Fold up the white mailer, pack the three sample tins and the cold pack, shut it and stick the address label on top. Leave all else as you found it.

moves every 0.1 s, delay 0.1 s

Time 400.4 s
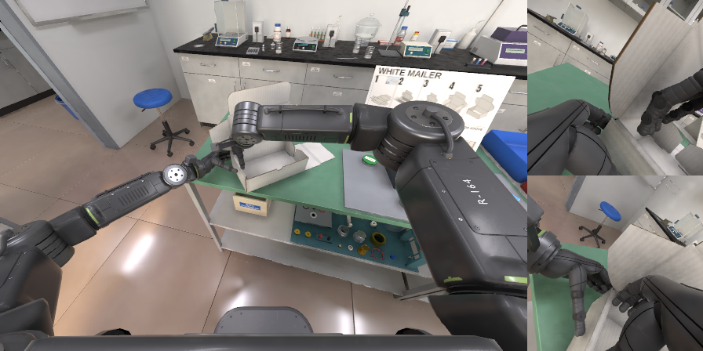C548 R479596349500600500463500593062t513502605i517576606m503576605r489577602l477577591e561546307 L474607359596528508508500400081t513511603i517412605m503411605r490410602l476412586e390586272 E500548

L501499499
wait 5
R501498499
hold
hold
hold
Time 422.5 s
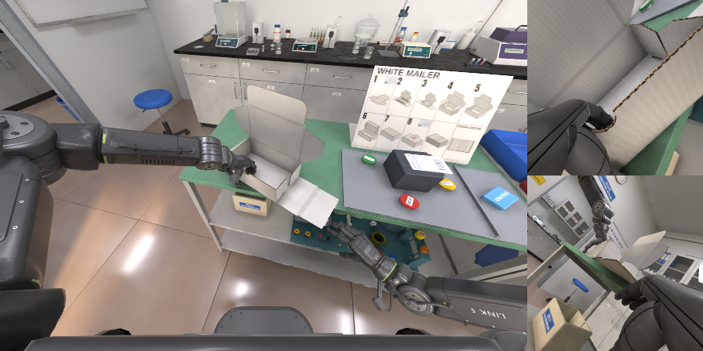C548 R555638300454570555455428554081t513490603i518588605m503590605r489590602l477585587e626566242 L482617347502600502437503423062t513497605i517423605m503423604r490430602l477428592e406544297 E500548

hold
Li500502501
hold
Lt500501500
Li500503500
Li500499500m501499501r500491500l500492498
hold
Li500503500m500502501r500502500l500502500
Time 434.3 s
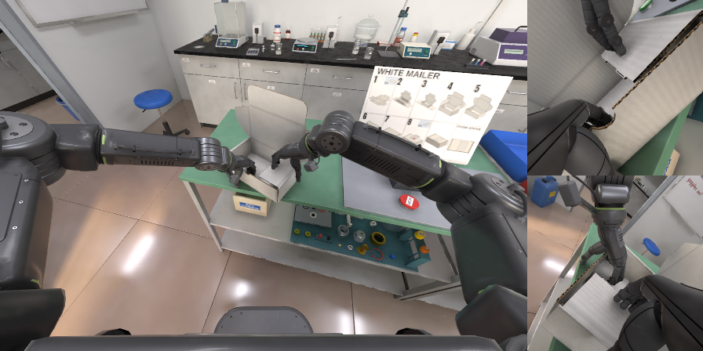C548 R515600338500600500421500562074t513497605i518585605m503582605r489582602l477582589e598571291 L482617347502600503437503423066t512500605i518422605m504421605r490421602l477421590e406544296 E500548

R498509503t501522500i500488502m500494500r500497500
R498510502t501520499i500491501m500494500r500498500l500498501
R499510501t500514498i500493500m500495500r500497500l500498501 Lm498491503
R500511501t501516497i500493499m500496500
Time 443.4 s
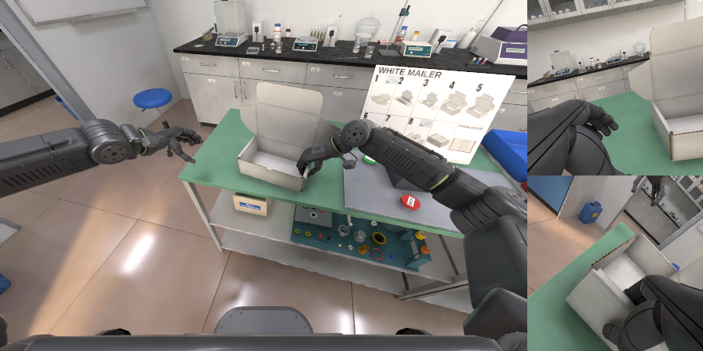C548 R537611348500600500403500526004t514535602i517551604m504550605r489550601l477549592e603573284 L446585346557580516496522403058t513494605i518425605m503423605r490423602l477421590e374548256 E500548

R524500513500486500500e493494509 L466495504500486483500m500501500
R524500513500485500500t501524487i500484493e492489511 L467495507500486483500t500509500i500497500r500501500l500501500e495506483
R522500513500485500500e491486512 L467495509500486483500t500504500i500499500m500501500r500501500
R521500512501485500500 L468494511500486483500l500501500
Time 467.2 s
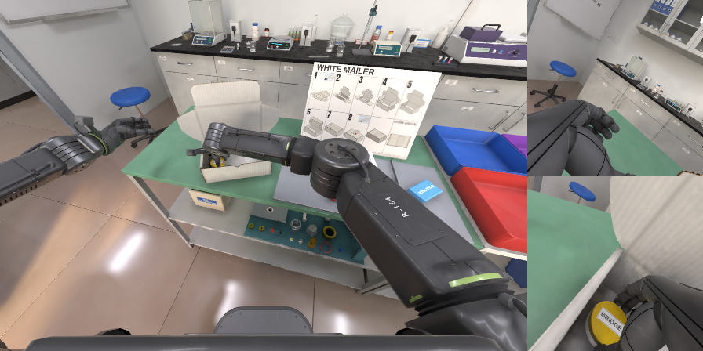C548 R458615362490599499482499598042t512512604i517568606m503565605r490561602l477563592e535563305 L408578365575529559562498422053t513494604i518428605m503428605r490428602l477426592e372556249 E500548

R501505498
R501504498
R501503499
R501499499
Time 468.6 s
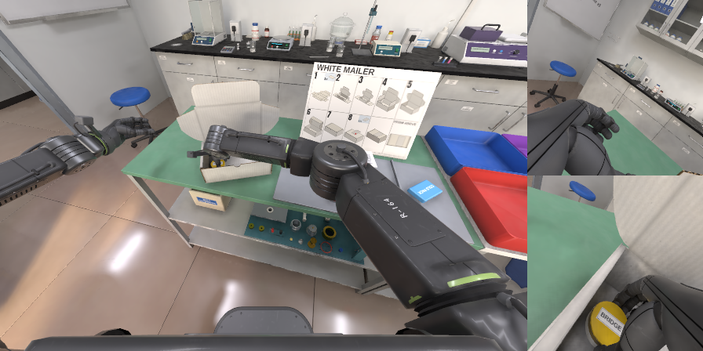C548 R458616362490599499482499598045t512510604i517569606m503566605r490561602l477563592e535564305 L408578366575529559562498422053t513494604i518428605m503428605r490428602l477426592e372556249 E500548

Rt500499500i500502500m500503500r500503500l500503500
Rt500497500i500504500m500505500r500505500l500505500
Rt500491500i500509500m500512500r500514500l500513499
Rr500513500l500512499
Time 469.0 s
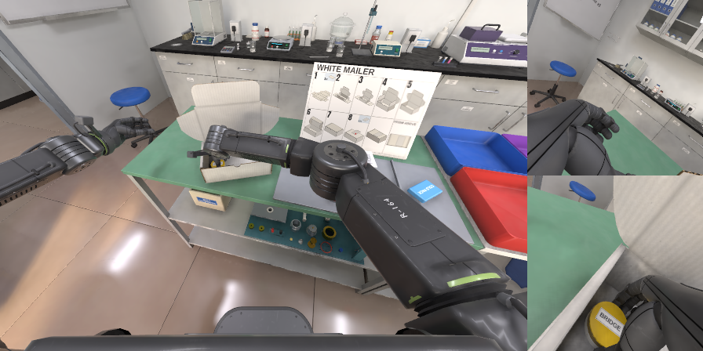C548 R458616362490599499482499598049t512509604i517572606m503569605r489564602l477566592e535564305 L408578366575529559562498422053t513494604i518428605m503428605r490428602l477426592e372556249 E500548

Rt501495500i500503500m500506500
Rl500503499
R501497499m500499500
R501493499r500501500
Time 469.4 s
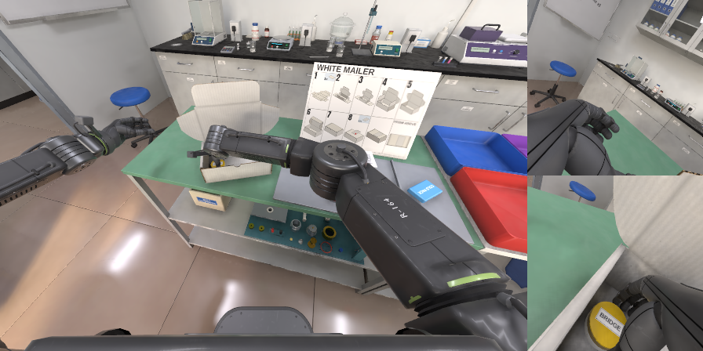C548 R458616362490599499482499598064t513501605i517578606m503578605r489577602l476579590e535564305 L408578366575529559562498422053t513494604i518428605m503428605r490428602l477426592e372556249 E500548

R501487499
R501482499
R501478499
R501476499t500501500i500501500m500499500r500499500l500499500
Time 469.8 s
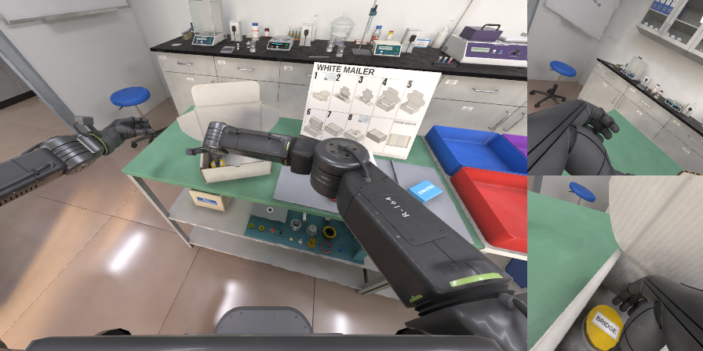C548 R458612362490599499482499598064t513501605i517578606m503578605r489578602l476579590e535561306 L408578366575529559562498422053t513494604i518428605m503428605r490428602l477426592e372556249 E500548

R501476498t500502500
R501476498t499500500i500499500m501500500r500501500l500501500
R505469497t500499500r500501500
R510460496i500499500m500501500
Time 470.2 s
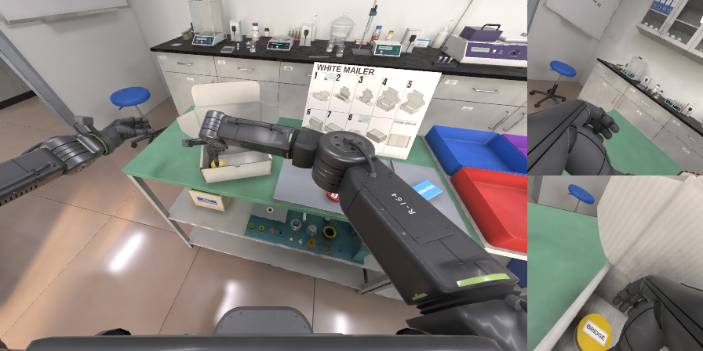C548 R457605362490599499482499598063t513502605i517578606m503577605r489577602l477576591e536559306 L408578366575529559562498422053t513494604i518428605m503428605r490428602l477426592e372556249 E500548

R523457494t500499500e524476504
R536461494t500499500i500501500m500501500r500501500l500502499e537470504
R548472496500500498500t500499500m500501500
R555482499500500497500t500498500i500502500m500502500r500502500l500503499e547479501
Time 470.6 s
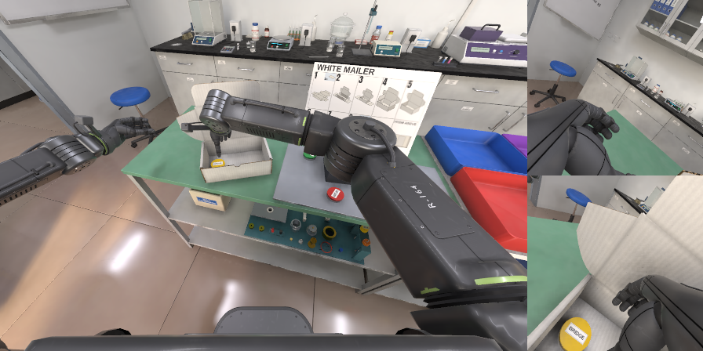C548 R465591361490599500482498598065t513501605i517578606m504578605r489578602l477578591e547549308 L408578365575529559562498422053t513494604i518428605m503428605r490428602l477426592e372556249 E500548

R559490502500500495500
R561494504500500495500i500502500r500502500e547483495
R562497506499500494500t500499500m500501500r500501500e545484492
R563498507499500495500t500499500m500501500r500501500l500501499
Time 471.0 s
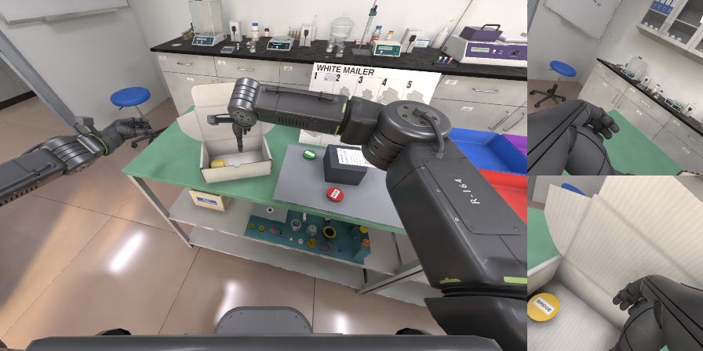C548 R482588362494600501482498598068t513499605i517580606m503580605r489580602l477580590e559545307 L408578365575529559562498422053t513494604i518428605m503428605r490428602l477426592e372556249 E500548

R562500508499500496500
R562501509500500497500t500499500i500501500m500501500r500501500
R562502510e541502487
R562502510l499503499
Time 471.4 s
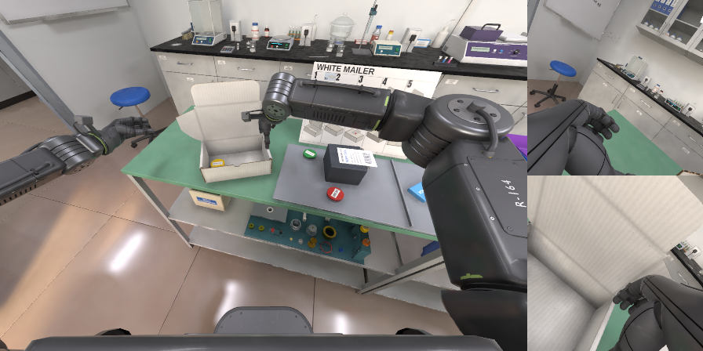C548 R502587365498600500482499598070t512498604i517581606m503581605r489581602l477579590e574542304 L408578365575529559562498422053t513494604i518428605m503428605r490428602l477426592e372556249 E500548

R561503510
R560505510m500501500r500501500l499503499
R560506511e531506484
R559508513
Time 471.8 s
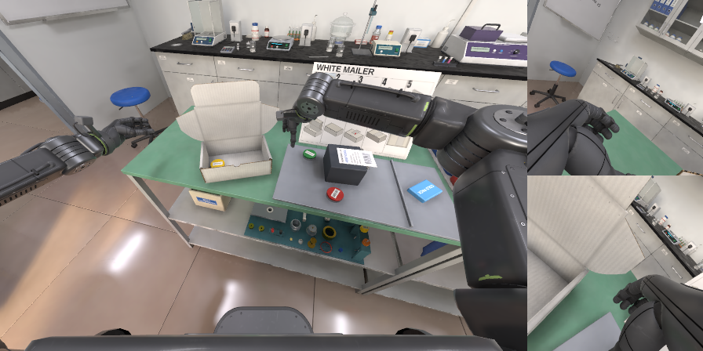C548 R524589369499600500481500598072t512497604i517582606m503581605r489582602l476582589e590545297 L408578366575529559562498422053t513494604i518428605m503428605r490428602l477426592e372556249 E500548

R551517514500499500500
R540530514
R527537512
R516536509
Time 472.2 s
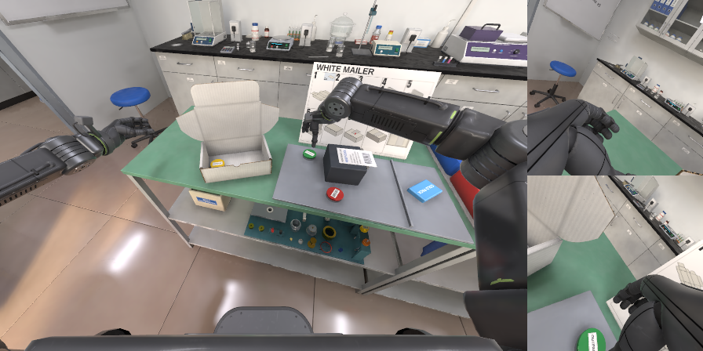C548 R540596374499600500481500598072t512497604i517582606m503582605r489582602l476582589e596549294 L408578366575529559562498422053t513494604i518428605m503428605r490428602l477426592e372556249 E500548

R508526505
R503514501
hold
hold
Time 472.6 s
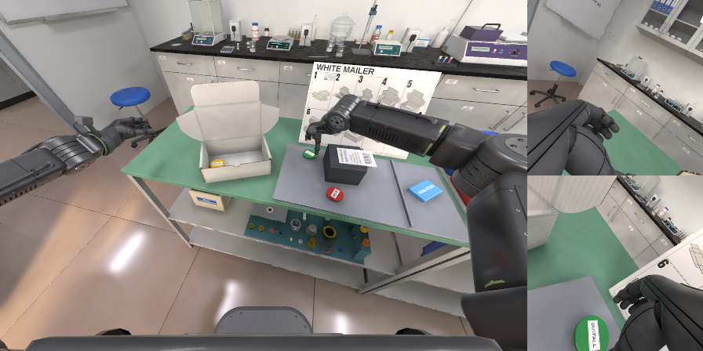C548 R543604376499600500480500598072t512497604i517582606m503582605r489582602l476582589e596553294 L408578365575529559562498422053t513494604i518428605m503428605r490428602l477426592e372556249 E500548

hold
R501503499
R501507499i500501500
R501512500500501500500i500500499
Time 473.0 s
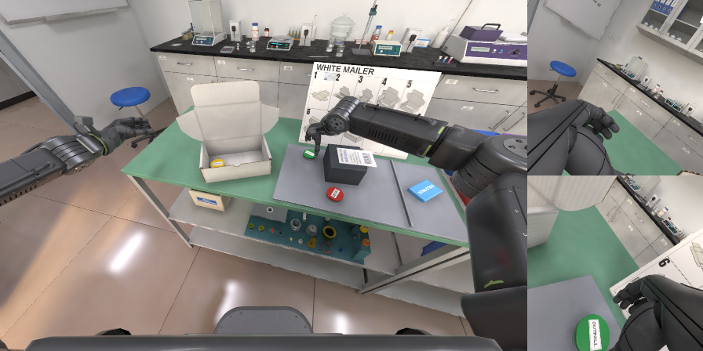C548 R543605376499600500481500598072t512497604i517582606m503582605r489582602l476582589e596553294 L408578366575529559562498422053t513494604i518428605m503428605r490428602l477426592e372556249 E500548

R500516500i500499500m500499500r500499500e496504503
R500519500
R500520499
R500517499
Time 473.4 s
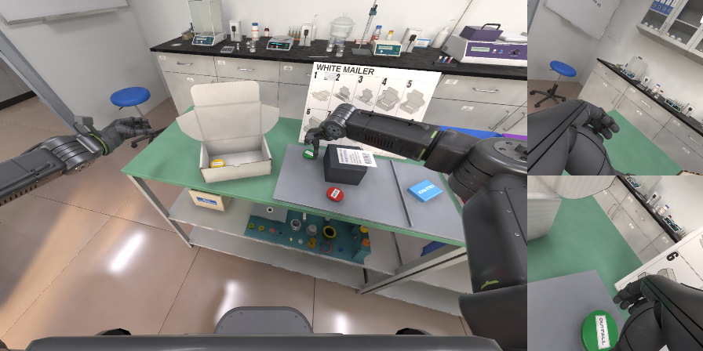C548 R543610376499600500481500598071t512497604i517581606m503581605r489582602l476582589e595554294 L408578366575529559562498422053t513494604i518428605m503428605r490428602l477426592e372556249 E500548

R500513499
R501508499
R501504499
hold
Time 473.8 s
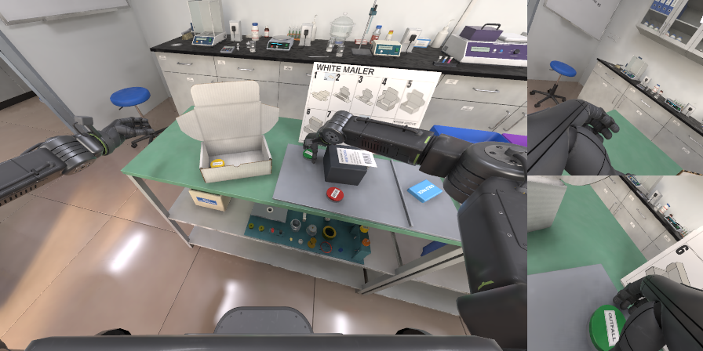C548 R543615376499600500481500598071t512497604i517581606m503581605r489581602l476582589e595557295 L408578365575529559562498422053t513494604i518428605m503428605r490428602l477426592e372556249 E500548

Rt500503500i500499500m500497500r500497500l500498501
Rt500505500i500496500m500495500r500495500l500496502
Rt500505500m500495500r500495500
Rt500505500i500497500m500495500r500495500l501496502
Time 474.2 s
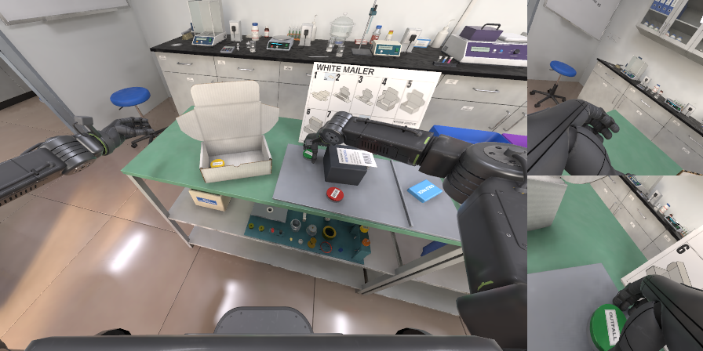C548 R543615376499600500481500598063t513502605i517578606m504577605r489577602l476579590e595557295 L408578365575529559562498422053t513494604i518428605m503428605r490428602l477426592e372556249 E500548

Rt500505500i500497500m500495500r500495500l501495501
Rt500505500i500497500m500495500r500495500
Rt500504500i500497500m500495500r500495500l500494500
Rt500504500i500497500m500495500r500495500l500494500
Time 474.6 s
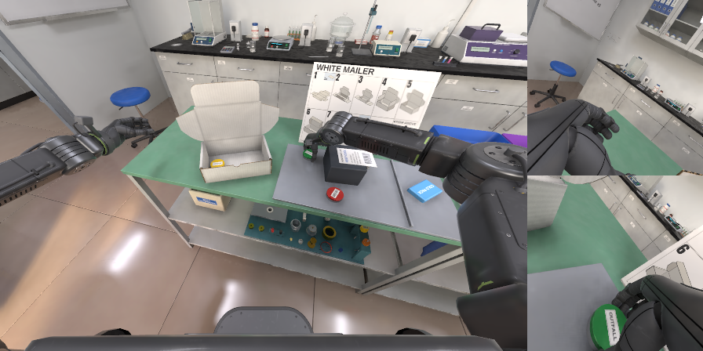C548 R543615376499600500481500598053t513507605i517574606m504571605r489571602l477573592e595557295 L408578366575529559562498422053t513494604i518428605m503428605r490428602l477426592e372556249 E500548

Rt500504500i500497500m500495500r500495500l500494500
Rt500504500i500496500m500495500r500495500l500494500
Rt500499500m500499500r500495500l500494500
Rt500499500i500496500r500495500l500495500
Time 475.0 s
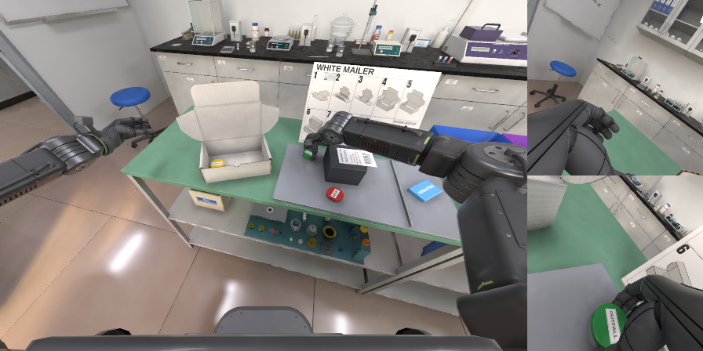C548 R543615376499600500481500598047t513509605i517570606m504567605r489565602l477564592e595557295 L408578366575529559562498422053t513494604i518428605m503428605r490428602l477426592e372556249 E500548

Ri500496500r500495500l500495500
Ri500496500r500495500l500495500
Rt500501500i501500500r500501500l500502500
Rt500509500i500497500m500498500l500504500
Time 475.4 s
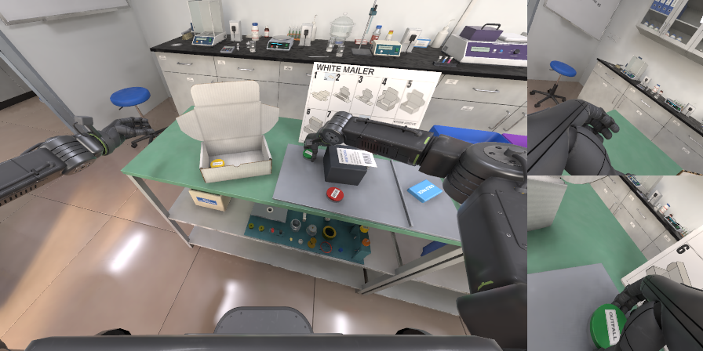C548 R543615376499600500481500598048t513507605i517568606m504567605r489560602l477559592e595557295 L408578365575529559562498422053t513494604i518428605m503428605r490428602l477426592e372556249 E500548

Rt501516498i500494499m500496499
Rt501520498i500491499m500495499
Rt501517498i500490499m500494499
R500494499t501518497i500487498m500492498r500497500l500498500
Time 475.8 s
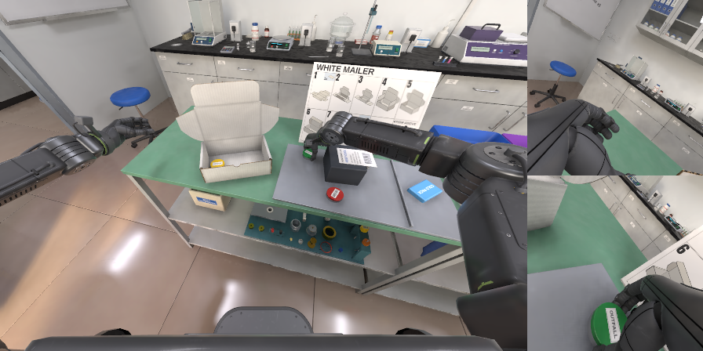C548 R543615376499600500481500598043t513511605i518568606m503567605r489563602l477563592e595557295 L408578365575529559562498422053t513494604i518428605m503428605r490428602l477426592e372556249 E500548

R500484499i499487498
R499469497r500498500
R498454495m500492499
R492445491e501474499
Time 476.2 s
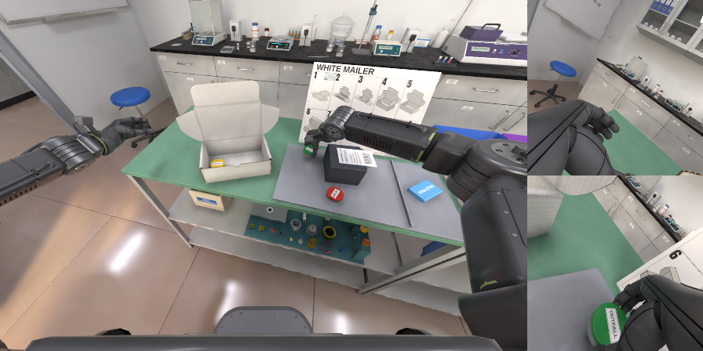C548 R543607375499600500481500598043t513511605i517567605m503566605r489560602l477562592e595554294 L408578365575529559562498422053t513494604i518428605m503428605r490428602l477426592e372556249 E500548

R484444487
R472453483
R461467482
R451481482
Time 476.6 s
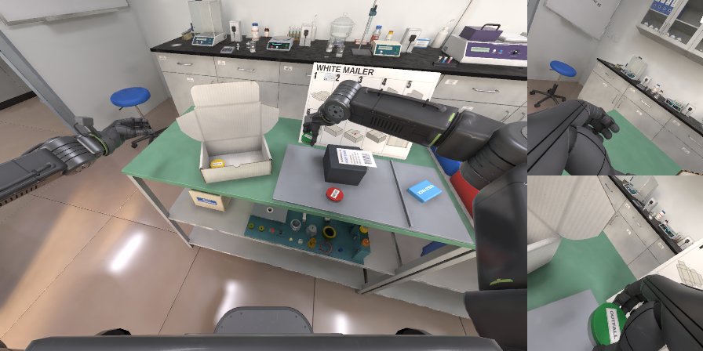C548 R537592372499600500482500598043t513511605i517567605m503566605r489560602l477561592e595547294 L408578366575529559562498422053t513494604i518428605m503428605r490428602l477426592e372556249 E500548

R445492483
R441497485e464493519
R440499488
R439499490500500500500
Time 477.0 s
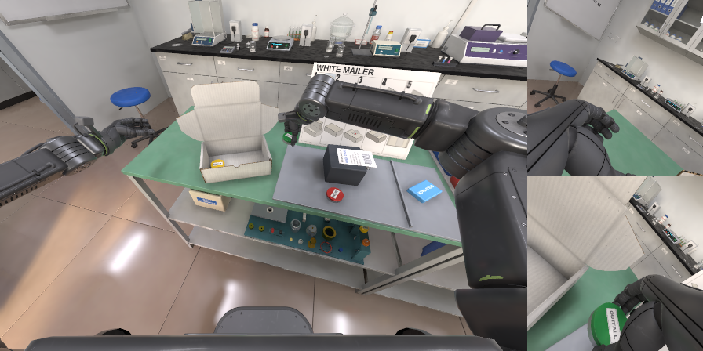C548 R516589366500600500481500598043t513511605i517567605m503566605r489560602l477561592e584544300 L408578366575529559562498422053t513494604i518428605m503428605r490428602l477426592e372556249 E500548

R438500491
R438500491e449498515
R439500493
R440501495
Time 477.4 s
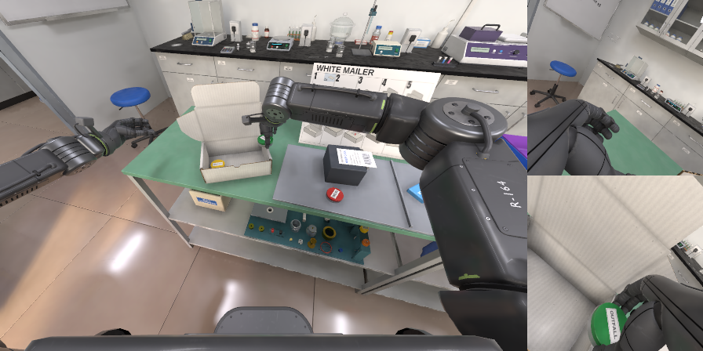C548 R498590364500600499482501598043t513511605i517567605m503566605r489560602l477561592e572543304 L408578366575529559562498422053t513494604i518428605m503428605r490428602l477426592e372556249 E500548

R440503497
R445512500
R453526503e449515502
R467540505
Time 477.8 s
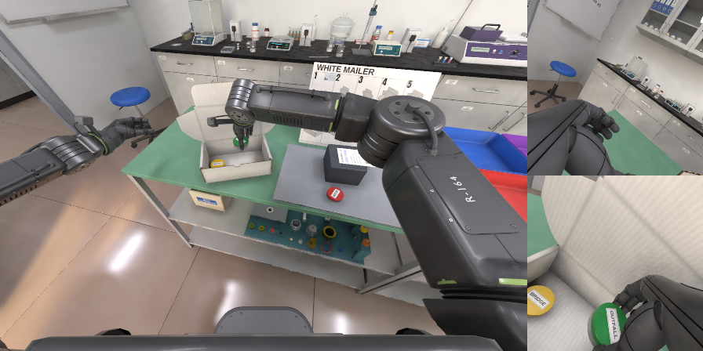C548 R478591364500600499482501598043t513511605i517567605m503566605r489560602l477561592e554544307 L408578366575529559562498422053t513494604i518428605m503428605r490428602l477426592e372556249 E500548

R483551504
R495551501
R501545499
R502532498t500518497m501493498
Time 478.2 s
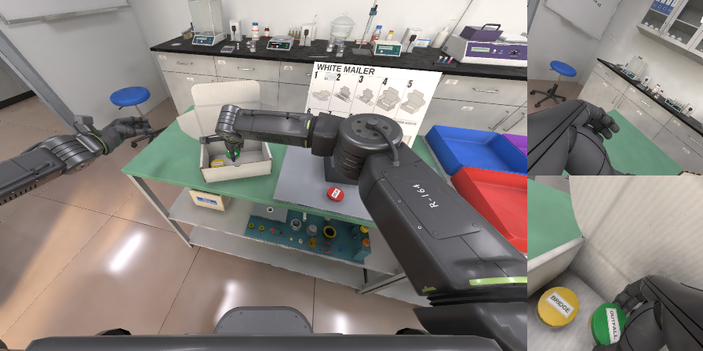C548 R471609365500600499482501598043t513511605i517567605m503566605r489560602l477561592e544554307 L408578365575529559562498422053t513494604i518428605m503428605r490428602l477426592e372556249 E500548

R502518499
R501507499
hold
hold
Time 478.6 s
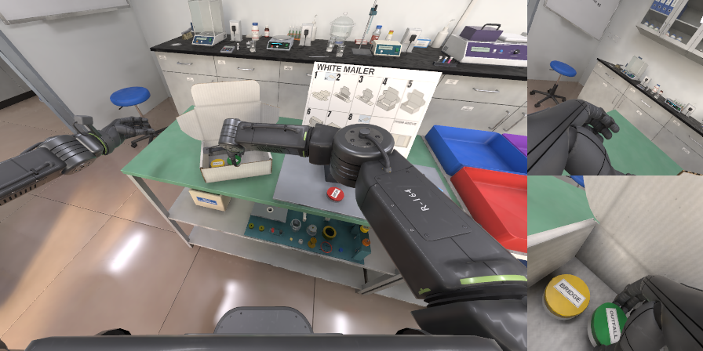C548 R472614365500600500482500598043t513511605i517567605m504566605r489560602l477561592e543557307 L408578365575529559562498422053t513494604i518428605m503428605r490428602l477426592e372556249 E500548

hold
R501500499
R501502499
R501504499
R501504499
R501504499
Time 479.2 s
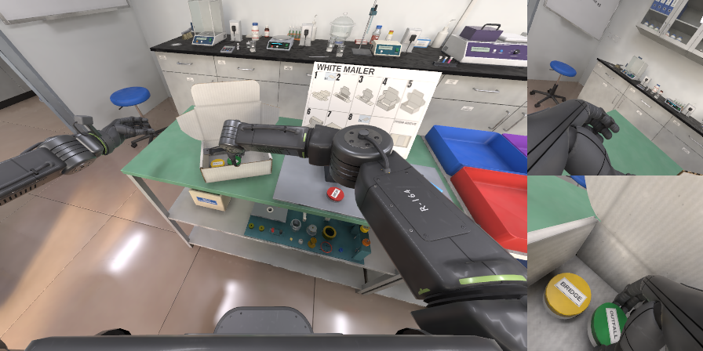C548 R472615365500600500482500598043t513511605i517567605m504566605r489560602l477561592e543557307 L408578365575529559562498422053t513494604i518428605m503428605r490428602l477426592e372556249 E500548

R501504499
R501505499
R500505499
R501499499
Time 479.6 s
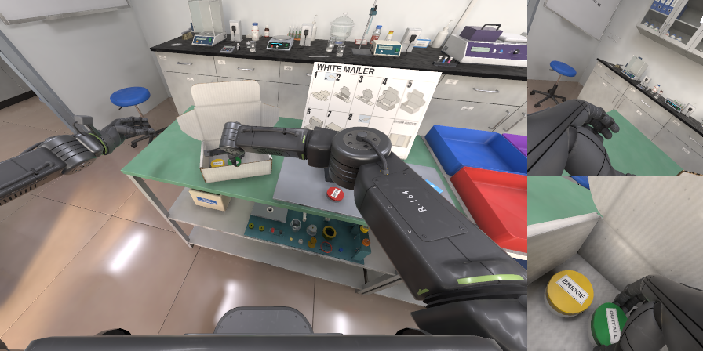C548 R471616365500600500482500598043t512511605i517567605m503566605r489560602l477561592e543558307 L408577366575529559562498422053t513494604i518428605m503428605r490428602l477426592e372556249 E500548

hold
hold
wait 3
Rt501515498i500491499m500494499
Rt500506500i500497500m500498500
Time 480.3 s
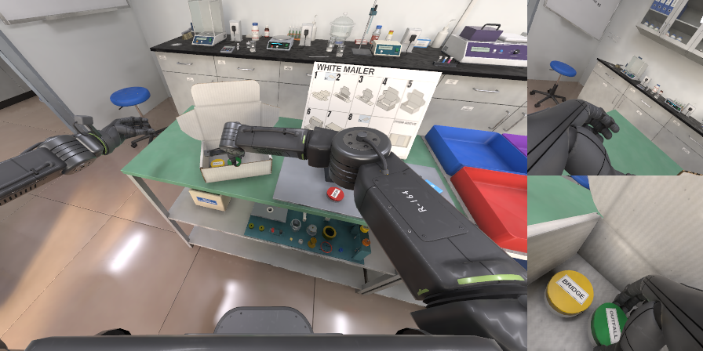C548 R472616365500600500482500598043t512511604i517567605m503566605r489560602l477561592e543558307 L408578366575529559562498422053t513494604i518428605m503428605r490428602l477426592e372556249 E500548

Rt500499500i500501500m500501500
Rt500499500i500501500r500502500l500502500
Rt500499500i500502500m500502500r500503500l500503500
Rt500498500i500502500m500503500r500503500l500503500
Rt500495500i500505500m500506500r500506500l500506500
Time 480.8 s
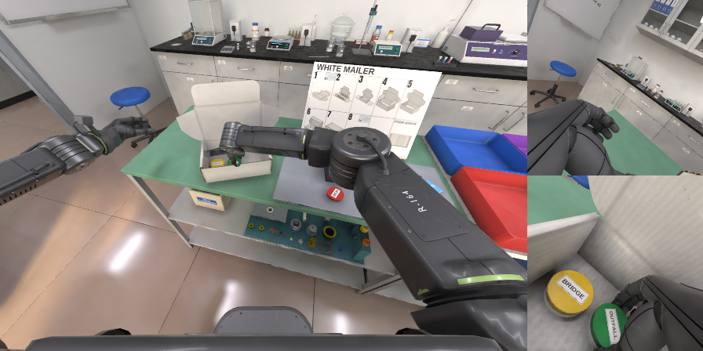C548 R472616365500600500482500598048t512508605i518569605m503568605r489562602l477564592e543558307 L408578366575529559562498422053t513494604i518428605m503428605r490428602l477426592e372556249 E500548

Rt500492500i500509500m500511500r500514500l500512500
Rt500494500i500506500m500508500r500514500
Rm500505500
Rl500504499
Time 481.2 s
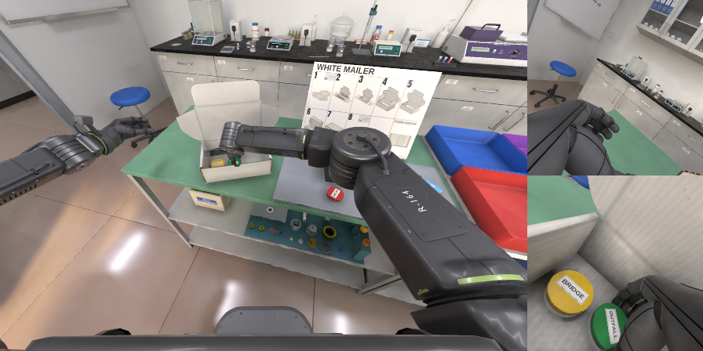C548 R472616365500600500482500598063t512501605i518577605m503577605r489576602l477576591e543558307 L408578366575529559562498422053t513494604i518428605m503428605r490428602l477426592e372556249 E500548

R501496499
R501492498m500499500
R501486498m500499500
R501481499
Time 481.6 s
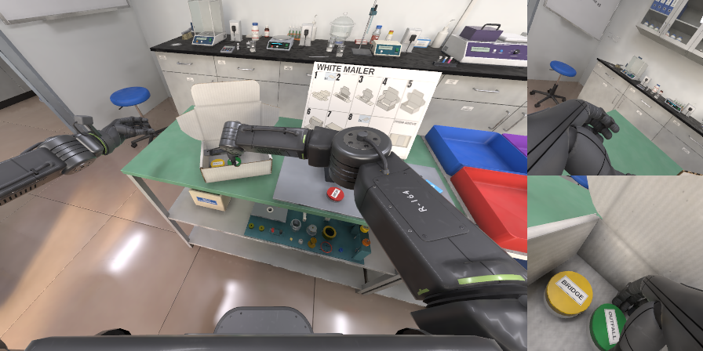C548 R472615365500600500482500598064t512501605i518577605m503578605r489578602l477578591e543558307 L408578365575529559562498422053t513494604i518428605m503428605r490428602l477426592e372556249 E500548

R501478499
R500477499t500501500i500499500m500498500r500498500l500499500
R500477499t500503500m500499500
R501477499t500501500i500501500m500501500r500501500l500502499
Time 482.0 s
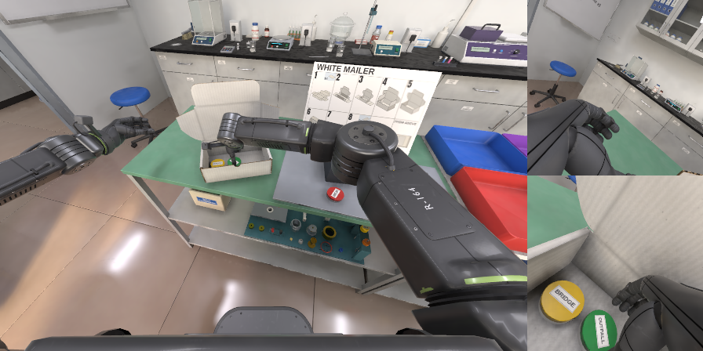C548 R471608365500600500482500598063t512501605i518576605m503576605r489577602l477576591e544554307 L408578365575529559562498422053t513494604i518428605m503428605r490428602l477426592e372556249 E500548

R505470498i500501500r500501500
R511461496t500498500r500502500e510478500
R522458492500499500500i500501500
R533461487500498500500t500498500i500502500m500501500r500502500l499504498
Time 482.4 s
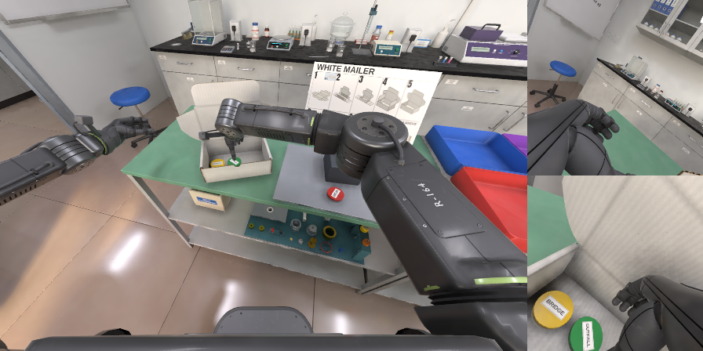C548 R473597364500600500482500598063t512501605i518577605m503577605r489578602l478576591e548547307 L408577365575529559562498422053t513494604i518428605m503428605r490428602l477426592e372556249 E500548

R542472479500493500500
R547482471500488500500t500498500m500502500l499504498
R548491465499483499500i500501500r500501500e564494489
R548495463499480499500i500502500m500502500r500502500l499504498
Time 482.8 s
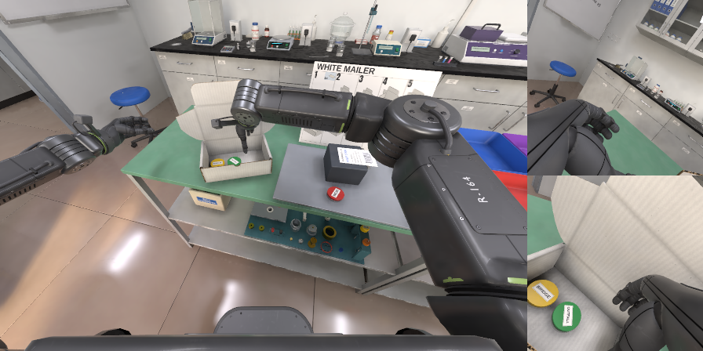C548 R484588359499600501475499597066t512500605i518579605m503578605r489579602l478577591e561543307 L408577365575529559562498422053t513494604i518428605m503428605r490428602l477426592e372555249 E500548

R547497463499479499500i500501500
R547498464499478500500t500499500i500501500l499504498
R548498467499478500500m500501500
R550498470499478500500
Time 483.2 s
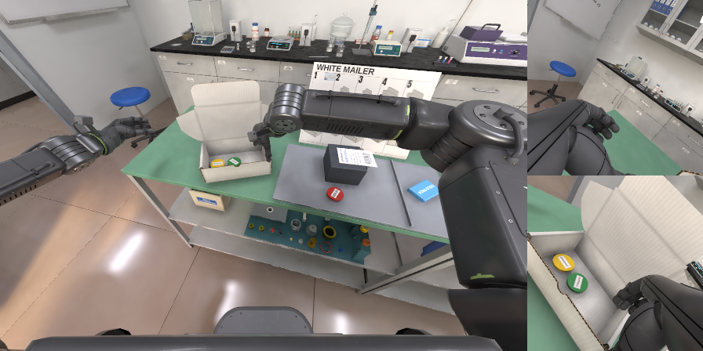C548 R501587346500600501451499587070t512498605i518580605m503580605r489581602l477578590e587544299 L408578366575529559562498422053t513494604i518428605m503428605r490428602l477426592e372556249 E500548

R552499472499478499500e553505465
R554500474499478499500
R554502476499478500500
R554504477499478500500
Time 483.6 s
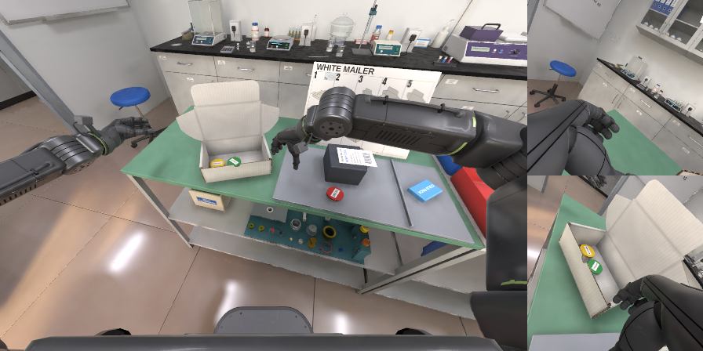C548 R516587338500600501433500574071t512498605i518581605m503581605r489581602l477578590e601545290 L408578366575529559562498422053t513494604i518428605m503428605r490428602l477426592e372556249 E500548

R553506479499478500500
R552507480499477500500
R551509484499477500500
R550512487499478500500
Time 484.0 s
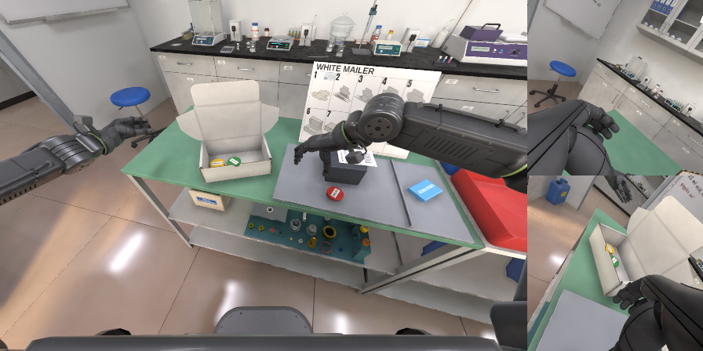C548 R535589331500600501415500552071t512498605i518581605m503581605r489581602l477578590e616550273 L408577366575529559562498422053t513494604i518428605m503428605r490428602l477426592e372556249 E500548

R547522491499480500500
R542531494499482500500e511510480
R533535496499485500500
R524532497500490499500
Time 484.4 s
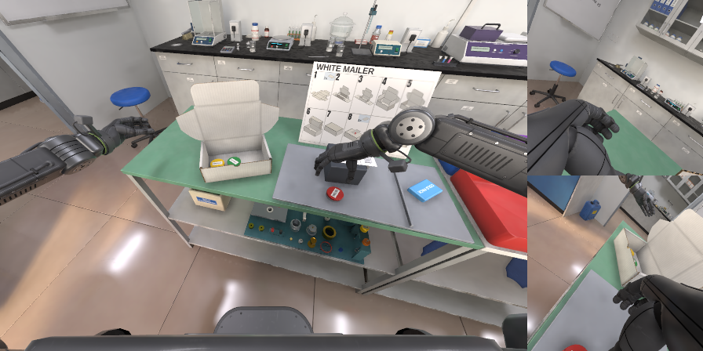C548 R550596328500600500405500531071t512498605i518581605m503581605r489581602l477578590e620554265 L408577366575529559562498422053t513494604i518428605m503428605r490428602l477426592e372556250 E500548

R514522498500494499500
hold
hold
hold
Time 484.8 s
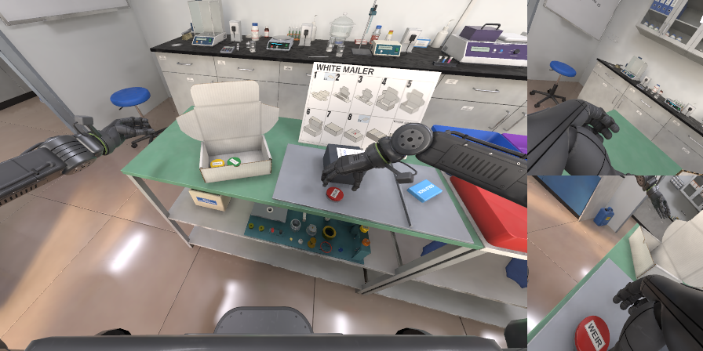C548 R555604328500600500403500524071t512498605i518581605m503581605r489581602l477578590e621556264 L408578366575529559562498422053t513494604i518428605m503428605r490428602l477426592e372556250 E500548

hold
hold
hold
R499500499
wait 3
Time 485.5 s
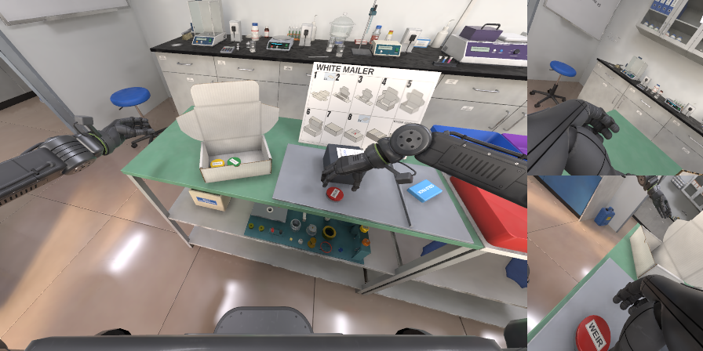C548 R555604328501600500403501524071t512498605i518581605m503581605r489581602l477578590e621556264 L408578366575529559562498422053t513494604i518428605m503428605r490428602l477426592e372556250 E500548

R500503499
R500507499
R500512499
R500516499
R500520498500500501500
